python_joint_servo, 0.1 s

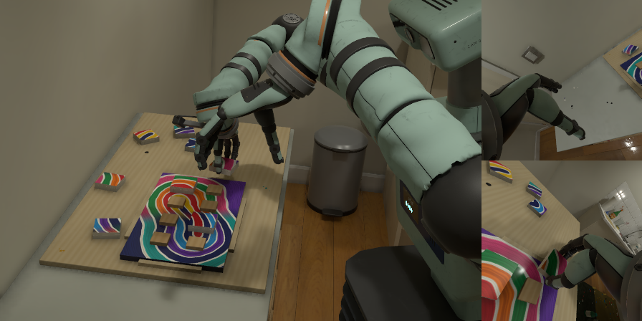R joints 103 85 -94 120 -142 144 -64, 401 -365 934, -1 -1 -100, -48 -88 1, 45, tips 13 9 105, 18 66 105, 4 66 105. L joints 131 69 -69 112 135 -117 113, 449 119 1196, 0 0 -100, -100 0 0, 81, tips 13 10 103, 18 -89 104, 3 -90 105. Torso joints 184. Base. Camera 571 834 1565, -15 -88 -46, -99 14 6
right.servo_j([1.798, 1.475, -1.648, 2.096, -2.485, 2.516, -1.116])
right.gripper.move(0.045)
right.move_thumb(0.013, 0.009, 0.105)
right.move_index(0.018, 0.066, 0.105)
right.move_middle(0.004, 0.066, 0.105)
left.servo_j([2.284, 1.201, -1.211, 1.963, 2.349, -2.035, 1.970])
left.gripper.move(0.081)
left.move_thumb(0.013, 0.010, 0.103)
left.move_index(0.018, -0.089, 0.104)
left.move_middle(0.003, -0.090, 0.105)
torso.move(0.184)
base.move(0.000, 0.000, 0.000)

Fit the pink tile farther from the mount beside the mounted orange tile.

right.servo_j([1.867, 1.372, -1.723, 2.101, -2.449, 2.387, -1.115])
right.gripper.move(0.030)
right.move_thumb(0.015, 0.032, 0.101)
right.move_index(0.018, 0.052, 0.102)
right.move_middle(0.004, 0.058, 0.104)
left.servo_j([2.286, 1.199, -1.211, 1.963, 2.350, -2.035, 1.972])
